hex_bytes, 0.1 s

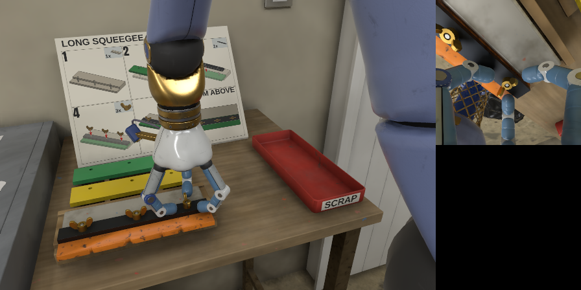R -58 330 418, 0 100 0, 83 0 56, 39, tips 0 -27 133, 24 13 133, -24 14 132. Base. Camera 381, -1 46 89, 100 2 0

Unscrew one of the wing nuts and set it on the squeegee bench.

8047FD8037FD7FFAA8B94800800800800800800800800800800800800
